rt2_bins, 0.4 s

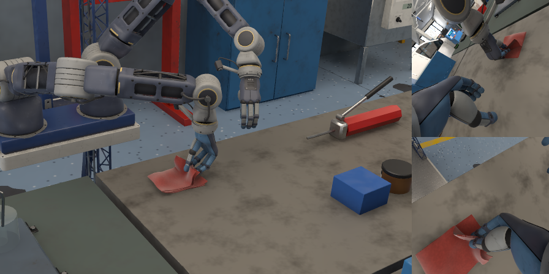R 724 141 927, 1 -61 -79, -2 79 -61, 0, tips 12 31 106, 19 41 105, 4 42 106, -10 38 102. L 680 340 1002, 0 0 -100, -87 50 0, 44, tips 12 -11 104, 18 -68 105, 3 -67 105, -10 -68 102. Camera 1868 -621 1720, -73 51 -45, 55 83 5

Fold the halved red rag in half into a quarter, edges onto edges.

0 128 137 130 169 128 128 199 126 97 137 130 152 134 127 146 132 127 144 128 128 128 128 128 128 128 115 128 128 128 128 128 128 128 128 128 128 128 128
